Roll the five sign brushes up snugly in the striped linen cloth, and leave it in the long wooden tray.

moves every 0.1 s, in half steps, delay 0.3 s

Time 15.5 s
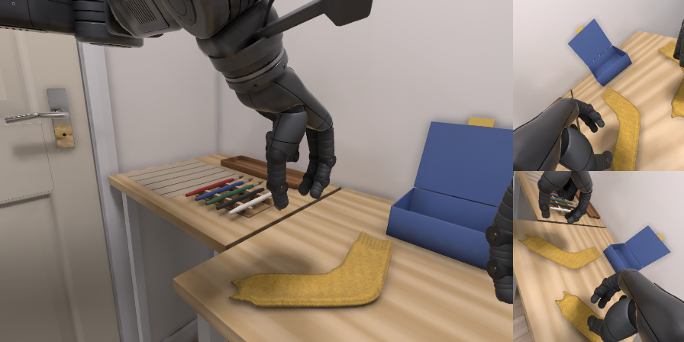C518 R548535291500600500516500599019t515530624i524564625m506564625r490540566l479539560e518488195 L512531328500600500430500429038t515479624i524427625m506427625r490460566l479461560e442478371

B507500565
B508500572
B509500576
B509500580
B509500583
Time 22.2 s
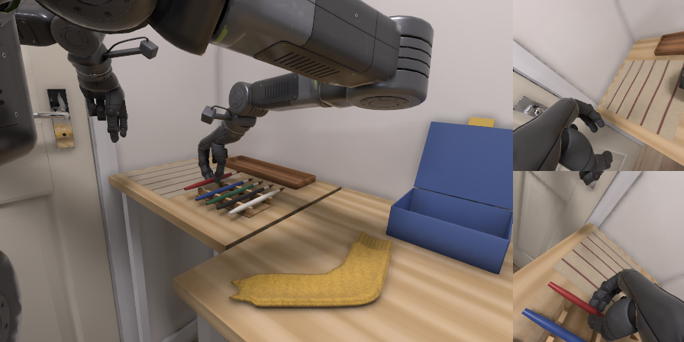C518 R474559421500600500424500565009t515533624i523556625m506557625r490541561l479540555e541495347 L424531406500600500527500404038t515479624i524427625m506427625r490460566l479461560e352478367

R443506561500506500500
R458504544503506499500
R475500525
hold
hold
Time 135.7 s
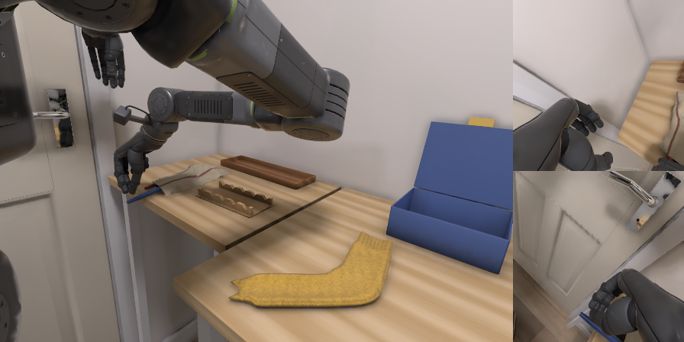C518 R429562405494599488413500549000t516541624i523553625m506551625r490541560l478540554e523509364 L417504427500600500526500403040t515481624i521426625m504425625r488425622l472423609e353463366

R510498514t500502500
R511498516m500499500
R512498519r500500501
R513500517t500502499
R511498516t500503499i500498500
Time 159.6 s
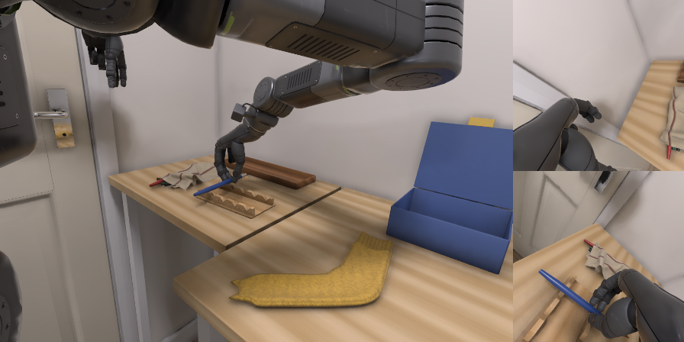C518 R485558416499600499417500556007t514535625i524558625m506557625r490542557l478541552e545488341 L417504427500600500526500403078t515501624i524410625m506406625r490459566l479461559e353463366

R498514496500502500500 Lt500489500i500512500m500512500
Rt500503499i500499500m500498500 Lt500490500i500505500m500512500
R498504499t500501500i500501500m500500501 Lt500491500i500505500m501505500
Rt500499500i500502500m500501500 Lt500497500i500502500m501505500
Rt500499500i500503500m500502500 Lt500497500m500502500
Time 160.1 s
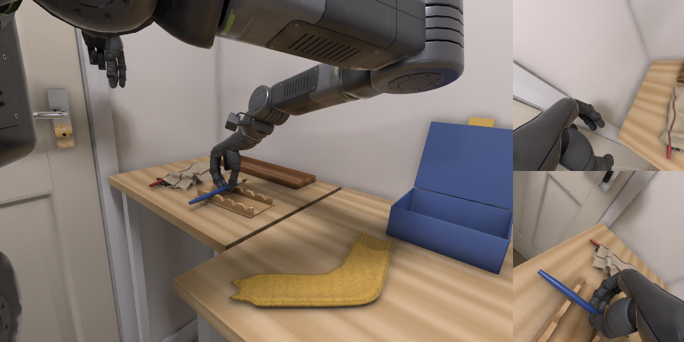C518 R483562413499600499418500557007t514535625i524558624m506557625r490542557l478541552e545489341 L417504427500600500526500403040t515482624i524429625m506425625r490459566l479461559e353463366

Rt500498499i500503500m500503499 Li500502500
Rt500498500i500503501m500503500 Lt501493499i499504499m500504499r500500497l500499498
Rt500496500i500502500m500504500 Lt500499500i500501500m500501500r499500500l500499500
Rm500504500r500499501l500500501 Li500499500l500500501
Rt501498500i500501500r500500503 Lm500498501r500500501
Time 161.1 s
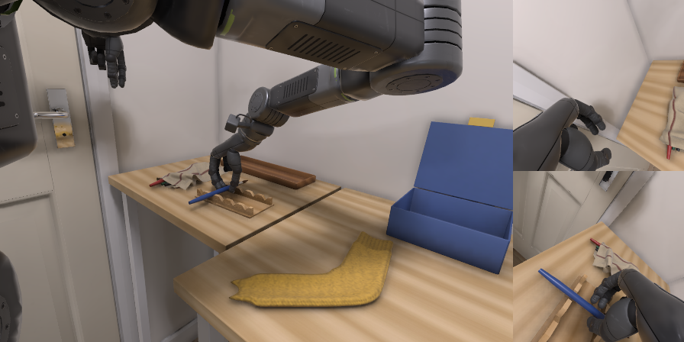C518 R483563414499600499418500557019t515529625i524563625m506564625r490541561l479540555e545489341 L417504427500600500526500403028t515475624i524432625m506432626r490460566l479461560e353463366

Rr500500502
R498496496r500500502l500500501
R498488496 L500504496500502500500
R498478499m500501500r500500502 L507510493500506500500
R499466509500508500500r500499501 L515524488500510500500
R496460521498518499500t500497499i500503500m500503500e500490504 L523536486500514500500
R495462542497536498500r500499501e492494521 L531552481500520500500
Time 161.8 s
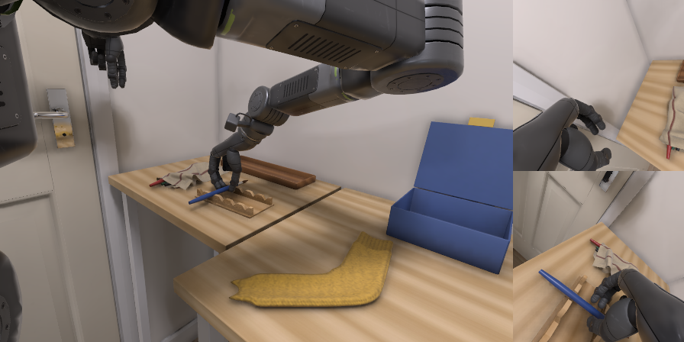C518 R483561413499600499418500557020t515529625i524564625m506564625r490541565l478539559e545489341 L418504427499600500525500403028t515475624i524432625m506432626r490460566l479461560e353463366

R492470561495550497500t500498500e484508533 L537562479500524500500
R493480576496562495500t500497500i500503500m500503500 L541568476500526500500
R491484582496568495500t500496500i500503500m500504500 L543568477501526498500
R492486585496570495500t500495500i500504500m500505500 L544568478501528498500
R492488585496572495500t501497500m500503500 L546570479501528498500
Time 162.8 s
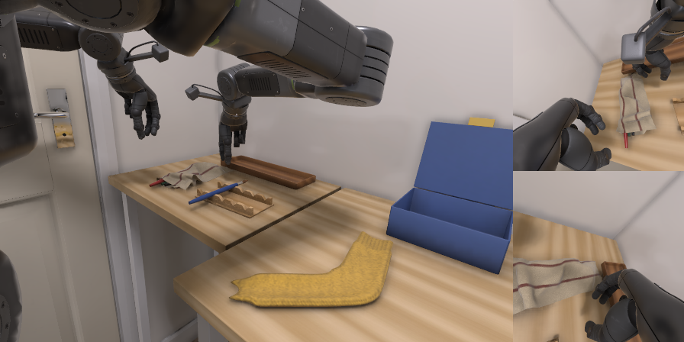C518 R481552443502600492488508599036t515522624i524572625m506572625r490540566l478539559e534495358 L437533420500600500486500401028t515475624i524432625m506432626r490460566l479461560e357479368

R482516540507560478500 L573562534497538486500
R486514529505546482500 L557546526499530487500
R488510519503532488500 L539532517499520490500
R493504507503516492500 L518514509502510494500
R496500500502506497500
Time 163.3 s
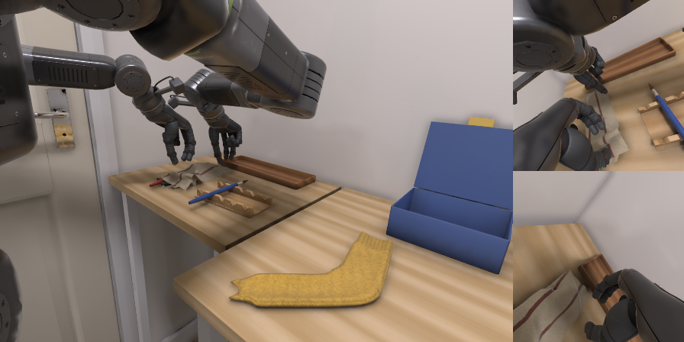C518 R478556456513599493542501591037t515521624i524573625m506573625r490540566l478539559e515502374 L455550427509599494455498411028t515475624i524432625m506431626r490460566l479461560e371494366

hold
L497496498500500500500
hold
hold
hold
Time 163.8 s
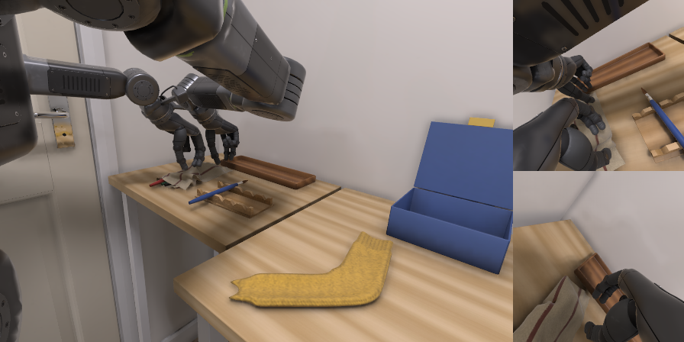C518 R477557457516598493551497586037t515521624i524573625m506573625r490540566l478539559e507504378 L459553429512599493449500414028t515475624i524432625m506431626r490460566l479461560e378497364

hold
hold
L499496497
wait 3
L498514496
L496530495
L496542495
L498538496
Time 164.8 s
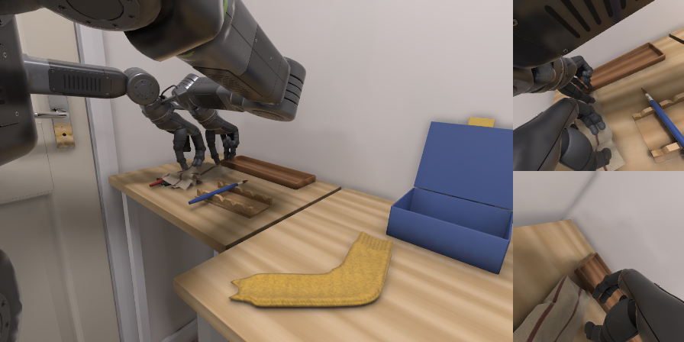C518 R477557457516598493551498586037t515521624i524573625m506573625r490540566l478539559e507504378 L459553429512599493449500414028t515475624i524432625m506431626r490460566l479461560e378497364

L498524496
hold
hold
Lt500497500i500502500m500504500
Lt500495500i500504500m500506500
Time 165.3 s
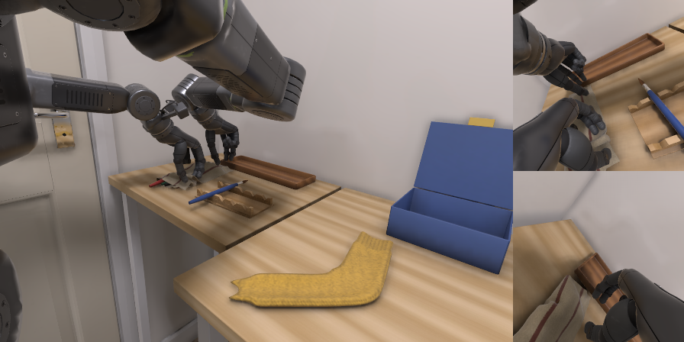C518 R477557457516598493551498586037t515521624i524573625m506573625r490540566l478539559e507504378 L459562429512599493449500414028t515475624i524432625m506431626r490460566l479461560e380501362

Li500504500
Lt500496500i500505500m500506499
Lt500496500i500505500m500506499
Li500505500m500505500
Lt500496500i500505500m500505500
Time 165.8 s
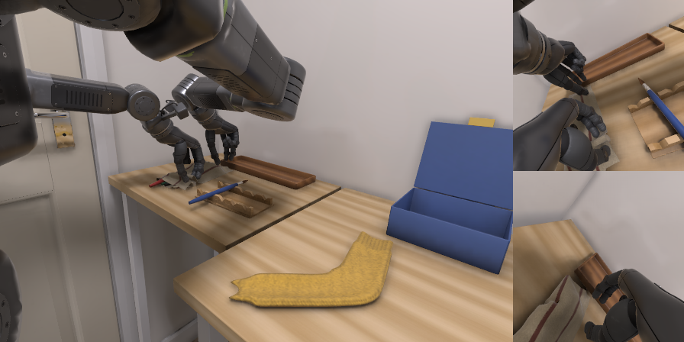C518 R477557457516598493551498586037t515521624i524573625m506573625r490540566l478539559e507504378 L459562429512599493449500414019t515471624i524435625m506437626r490460566l479461560e380502362

Lt500496500i500505500m500505500
Lt500496500i500505500m500505500
Lt500496500i500505500m500505500
Lt500496500i500505500m500505500
Lt500496500i500505500m500505500
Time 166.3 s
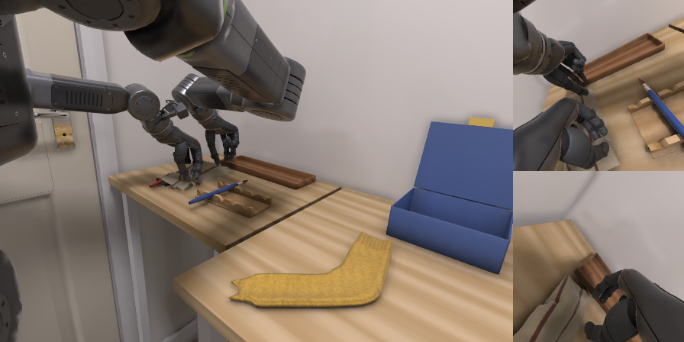C518 R477557457516598493551498586037t515521624i524573625m506573625r490540566l478539559e507504378 L459562429512599493449500414006t515465624i524443625m506445625r490460566l479461560e380501362

Lt500495500i500506499m500505500
Lt500494500i500506499
Lt500492499
Lt500492498i498503499m499505498
Lt501485495i497505498m499508496r500500498l500500498
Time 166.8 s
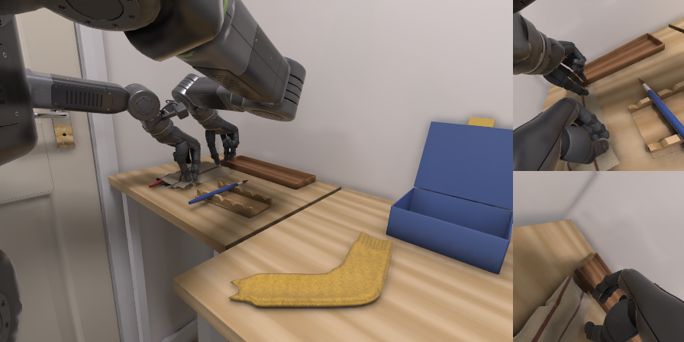C518 R477557457516598493551498586037t515521624i524573625m506573625r490540566l478539559e507504378 L459562429512599493449500414000t515463625i525450626m507450627r490460566l479461560e380501362

Lt501480493i497508497m498510494r500500497l501500497
hold
Lt502480493r500500497l501499497
Lr500500497
Ll500500498
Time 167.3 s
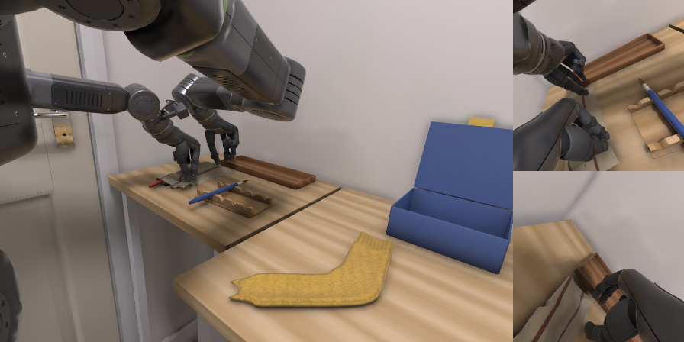C518 R477557457516598493551498586037t515521624i524573625m506573625r490540566l478539559e507504378 L459562429512599493449500414000t515462626i524452625m505451626r490460564l479461558e380501362

Lr500500497l500500498
Ll500500498
L496496495r500499497l500499498
L494494491l500499498
L490494489
L490494486r499499498
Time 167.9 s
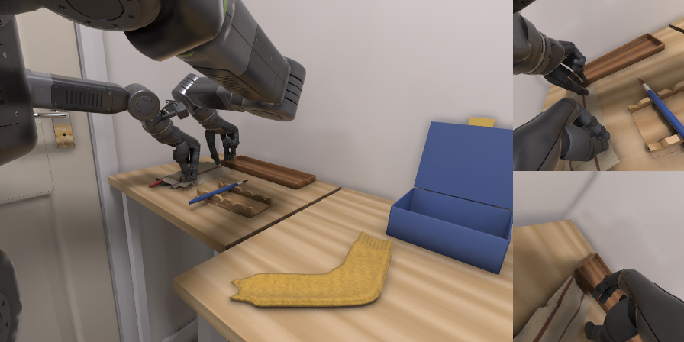C518 R477557457516598493551498586037t515521624i524573625m506573625r490540566l478539559e507504378 L459562429512599493449500414000t515462626i525452625m504453625r490460559l479460554e380501362

L490494486l500499499
L491492485
L491494487r500498499e487492506
hold
hold
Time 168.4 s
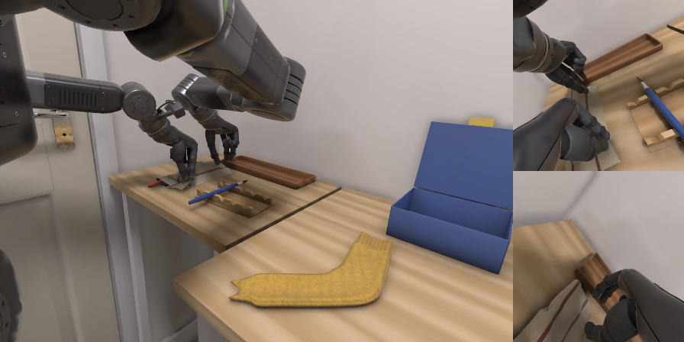C518 R477557457516598493551498586037t515521624i524573625m506573625r490540566l478539559e507504378 L457561427512599493449500414000t515462626i525452625m504453625r490458557l478459552e375502363

hold
R501500491500508500500t500501500 L497498498503508495500
R502504485500516500500t500500501i500501500 L497500498507516493500
R503508481500520500500t500505500i500499500m500498500r500500499l501500499 L494502498509520489500
R506508480500520500500t500501500l501500500 L497500498509522489500
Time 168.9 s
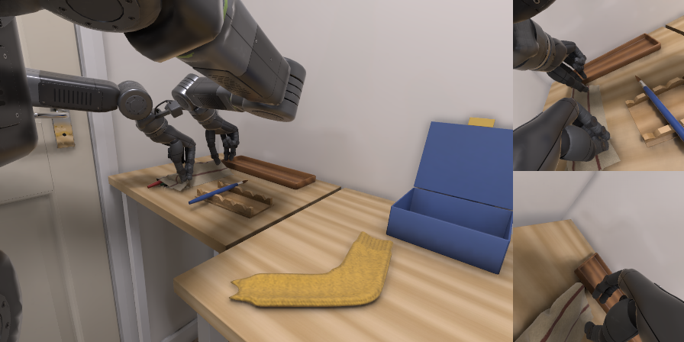C518 R477557457516598493551498586037t515521624i524573625m506573625r490540566l478539559e507504378 L457560425512599493449500414000t515462626i525452625m504453625r490457556l478458551e373501364

R507508478500520500500t500504499e497502501 L494500498509520489500
R506506480500520500500t500499500 L497500498509520489500
L497500498505512492500
R500500493500506500500
R499498497
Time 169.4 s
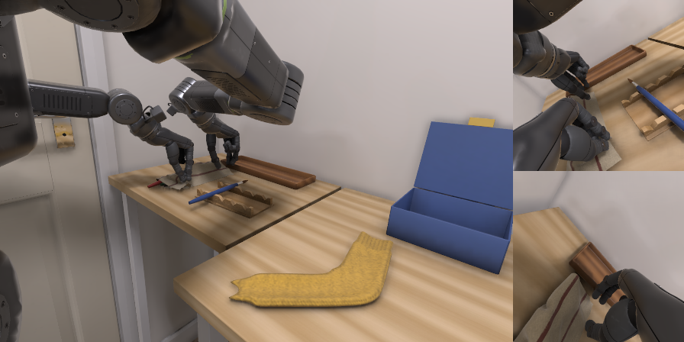C518 R478560453515598490565498576033t515524624i524572625m506571625r490540566l479539559e506505378 L456561426519598498436511424000t515462626i525452625m504453625r490457556l478458551e368504363

hold
hold
R498500499
R498504499
R498510499
R499514497
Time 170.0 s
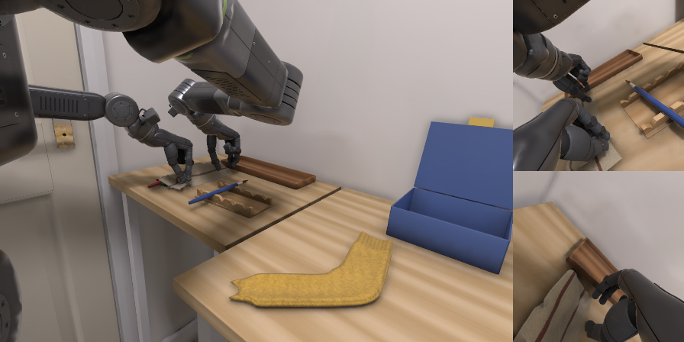C518 R479560452514598490568498573034t515523624i524572625m506571625r490540566l479539559e506506378 L456561426522598498433514427000t516462626i525452625m504453625r490457556l478458551e367506363

R499516497
R499514497
R498514499
R498512499
R498510496
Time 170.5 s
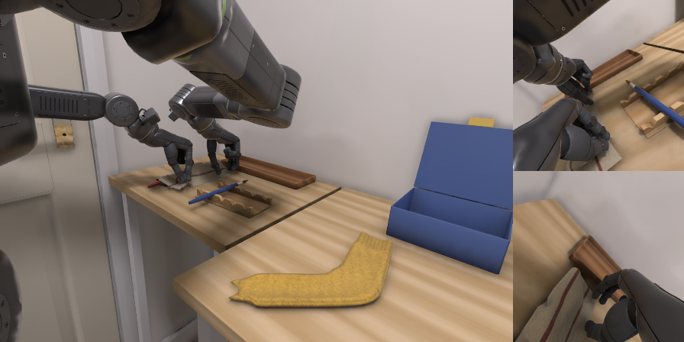C518 R479564452514598490568498573034t515523624i524572625m506571625r490540566l479539559e505507378 L456561426522598498433514427000t516462626i525452625m504453625r490457556l478458551e367506363

R498508496
hold
hold
hold
R499508494t500504500i500496500m500496500
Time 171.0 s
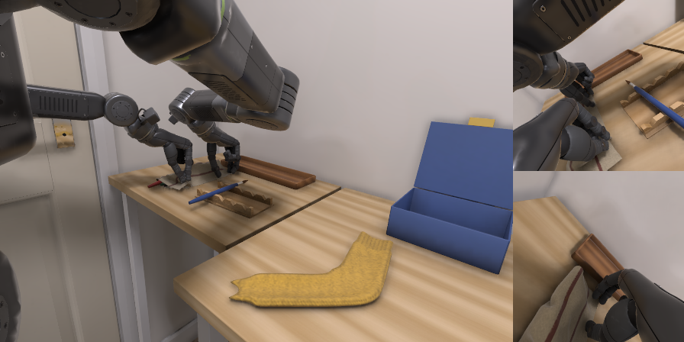C518 R479565452514599490568498573034t515523624i524572625m506571625r490540566l479539559e505508377 L456561426522598499433514427000t516462626i525452625m504453625r490457556l478458551e367506363

R497508493
R495508492m500496500
R495508490t501505500i500495500m500496500
R493508489m500496500
R493508489t501504500m500496500
R493508489t501504500i500493499m500496500
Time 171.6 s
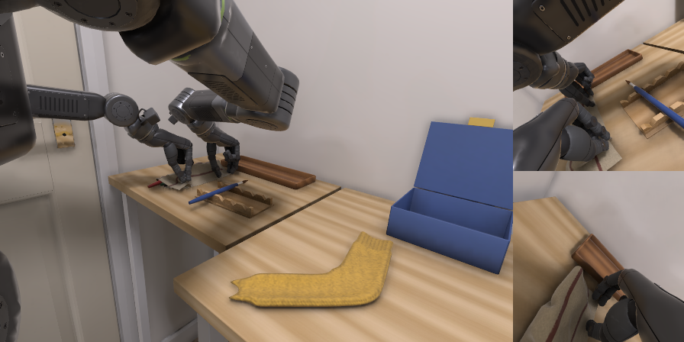C518 R479565452514599491568497573030t514525624i524571625m506567625r490540566l479539559e505508377 L456561426522598498433514427000t516462626i525452625m504453625r490457556l478458551e367506363

R491510487t500504500m500496500
R491510487m500496500
R493508489t500503500i500495500m500495500
R493508489t500503500m500495500
R493510489i500494500m500495500
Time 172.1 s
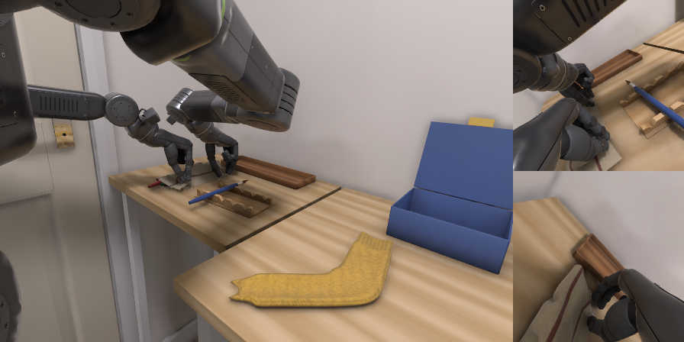C518 R478565451515599491568497573019t515531624i524569625m506561625r490540566l479539559e505508377 L456561426522598498433514427000t516462626i525452625m504453625r490457556l478458551e367506363

R491510487t500503500i500492499m500495500
R491510487t500503500m500495500
R491512487t500503500i499491499m500495500
R494510491t500503500i499492499m500495500
R495504492t500503500m500495500
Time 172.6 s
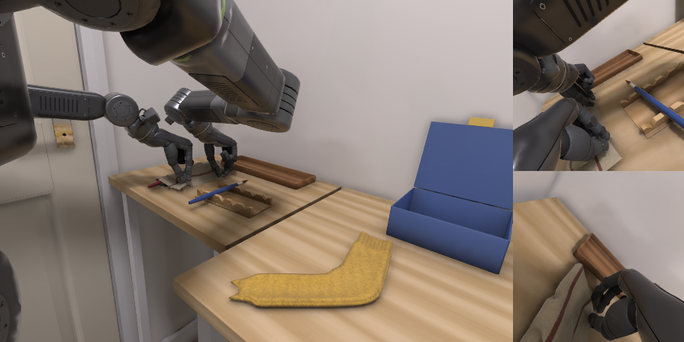C518 R477565450515599492568496573011t515535624i524569626m506554625r490540566l479539559e505509377 L456561426522598498433514427000t516462626i525452625m504453625r490457556l478458551e367506363

R495498492t500503500i499491499
R493488496t500504500i500492499
R493478500t500505500i500494500
R491472504t500506500i500494500
R492474502t500507500i500495500
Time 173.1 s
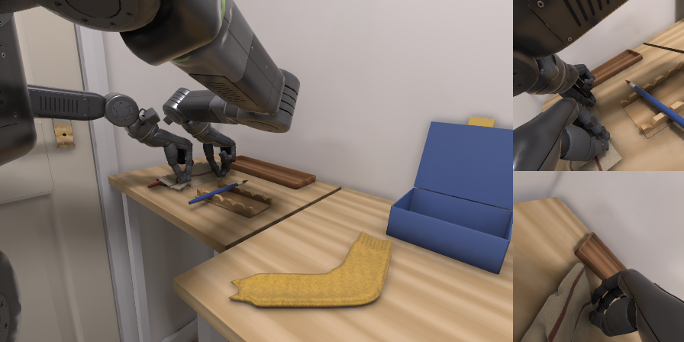C518 R476565450514599491568497573000t515539624i524560626m506548626r490540566l479539559e505509377 L456561426522598498433514427000t516462626i525452625m504453625r490457556l478458551e367506363

R494482501i500494499
Ri500493499
R498496499t500509498i499496499m500496498
Rt500515496i497495498m499494497r500501499l500500499
Rt501521493i496492497m499491495r500500497l500500497
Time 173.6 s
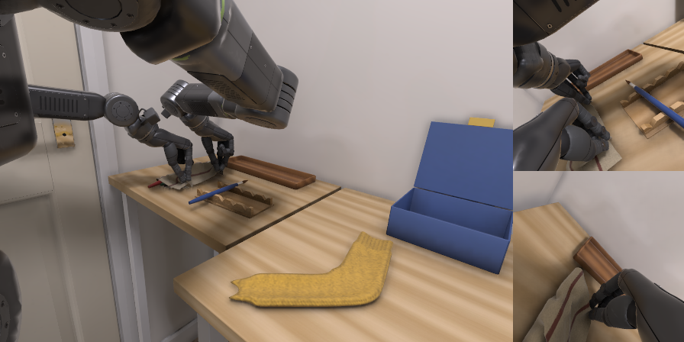C518 R475561450514598490568498573000t516541626i525553626m506549627r490540566l479539559e504507378 L456561426522598498433514427000t516462626i525452625m504453625r490457556l478458551e367506363

Rt501521492i497491496
Rr500500497
Rt501520493r500500497l501501498
Rl501501498
Rr499500497l500501498
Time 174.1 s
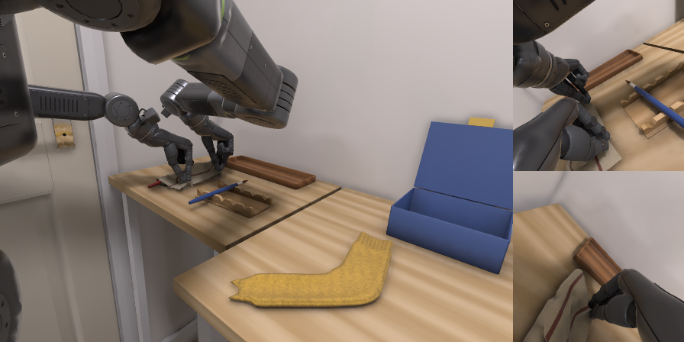C518 R474561450514598490568498573000t515543626i524553626m507548626r491540563l479539557e504507378 L456561426522598498433514427000t516462626i525452625m504453625r490457556l478458551e367506363

Rr499500497l500500498
Rl500500498
Rr500501498l500501498
Rl500501498
Rr500501499
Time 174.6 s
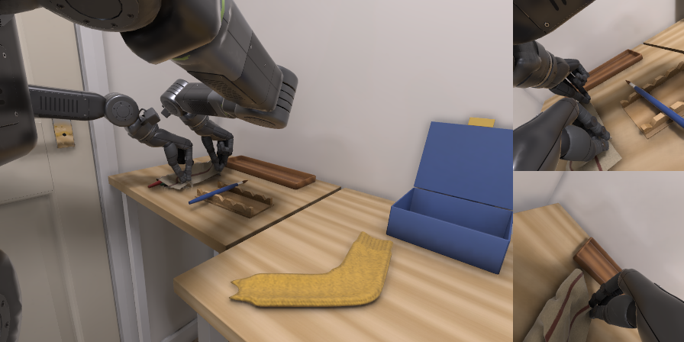C518 R474561450514598490568498573000t516543626i525554626m507548626r490540559l479540554e504507378 L456561426522598498433514427000t516462626i525452625m504453625r490457556l478458551e367506363

Rr500501499l500501499
hold
Rr500501499
Rr500502499
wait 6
R497492498 L496492500502500501500
R494486501501500503500 L492486502
R491476506502500504500 L487474506503500502500
R487470509504500505500e497484508 L482468510504500505500
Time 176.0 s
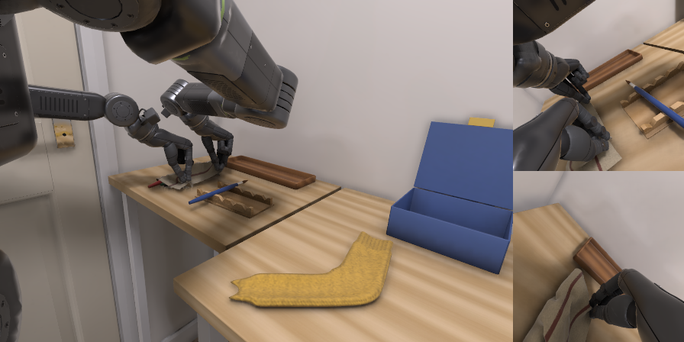C518 R475561450514598490568498573000t516543626i525554626m507548626r490543556l478542551e504507378 L456561426522598498433514427000t516462626i525452625m504453625r490457556l478458551e367506363

R485464512503500507500 L480462513506500506500
R483460513505500508500 L479460515506500506500
R480462516506500509500 L478460517507498507500
R477466518508500510500 L473462521508498510500
R472468522510500514500 L469468523511498512500
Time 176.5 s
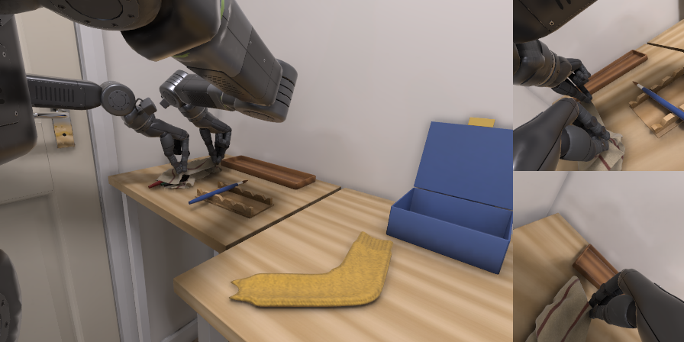C518 R472555453510599492568499573000t516543626i525554626m507548626r490543556l478542551e504504379 L453555429518598502433514427000t516462626i525452625m504453625r490457556l478458551e365502364

R468472525512500515500 L465472525513498513500
R467474526515500514500 L466476528513498513500
R467478526515500514500 L466476528512498515500
R469482527513500513500 L466482528512496515500
R469488527511500512500 L467488526511496512500
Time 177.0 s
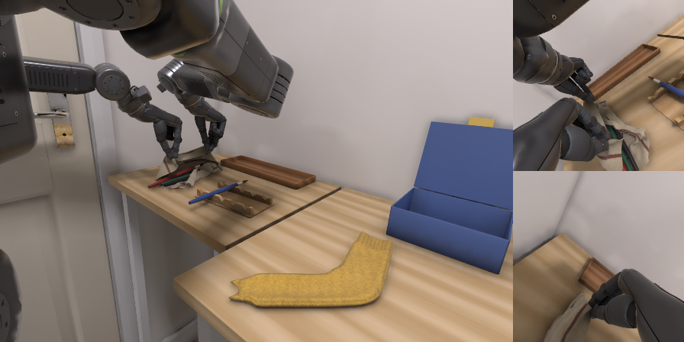C518 R466548459500600499568500573000t516543626i525554626m507548626r490543556l478542551e502503381 L445548435510599510433514427000t516462626i525452625m504453625r490457556l478458551e362496366

R468494525510500511500 L468494525511498509500e498486503
R472498522509500508500 L470498521509500508500
R478498517507500507500 L477500518507500507500
R484498511 L484500511504498505500
R493498503503500502500 L492498505
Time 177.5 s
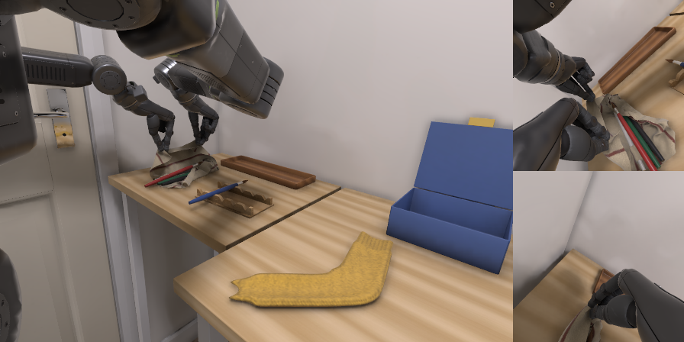C518 R458545466490599509568500573000t516543626i525554626m507548626r490543556l478542551e497503383 L437545443499598519433514427000t516462626i525452625m504453625r490457556l478458551e361492366

R496498500
hold
hold
hold
hold
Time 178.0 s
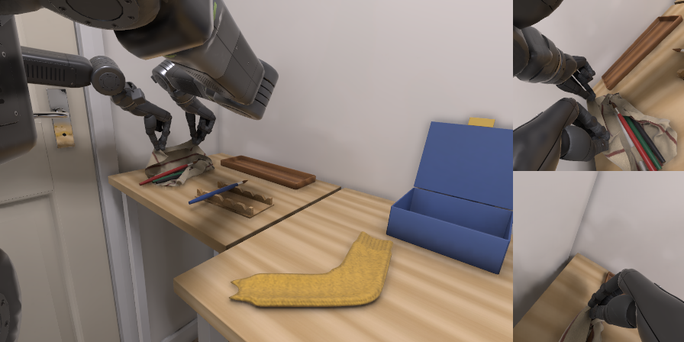C518 R455545469487598512568500573000t516543626i525553626m507548626r490543556l478542551e495503383 L435545445496598522433513427000t516462626i525452625m504453625r490457556l478458551e361491367

hold
hold
hold
hold
hold
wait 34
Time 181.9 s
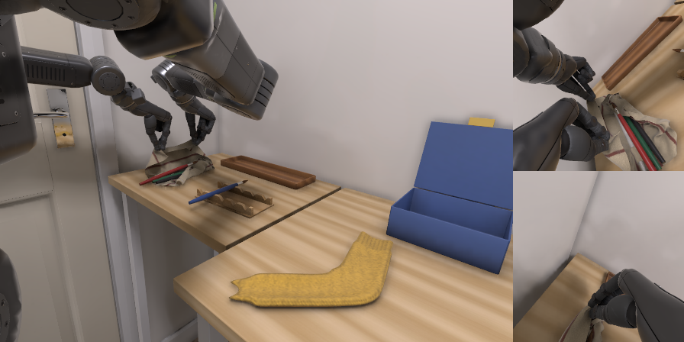C518 R455546469487598512568500573000t516543626i525554626m507548626r490543556l478542551e495504383 L435545445496598522433514427000t516462626i525452625m504453625r490457556l478458551e361491367

hold
hold
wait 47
Le502492501
Le502482504
Re501494503 Le502476504
